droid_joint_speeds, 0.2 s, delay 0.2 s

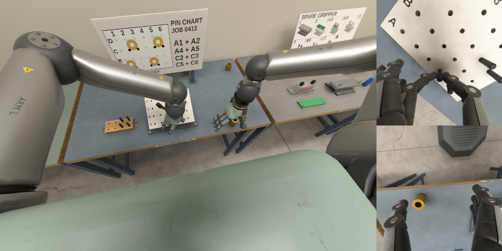R joints 108 57 -125 127 -68 -4 66, 401 -284 945, 0 0 -100, 0 100 0, 126, tips 0 -75 145, 23 74 147, 0 74 147, -23 74 147. L joints 96 2 -118 103 -68 -21 -33, 498 -15 911, 37 4 -93, 67 -70 24, 7, tips 0 14 145, 23 -78 145, 0 -10 147, -23 -78 145. Torso joints 802. Base. Camera 119 -15 1511, 48 -9 -87, -20 -98 0

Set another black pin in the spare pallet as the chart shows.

[0.00, 0.00, 0.00, 0.00, 0.00, 0.00, 0.00, 0.00, 0.000, 0.000, 0.000, 0.000, 0.000, 0.000, 0.000, 0.000, 0.000, 0.000, 0.000, 0.000, 0.00, 0.00, 0.00, 0.00, 0.00, 0.00, 0.00, 0.93, 0.000, 0.035, 0.010, 0.000, 0.000, 0.000, 0.000, -0.056, 0.020, 0.000, 0.000, 0.000, 0.000, 0.000, 0.000, 0.00]
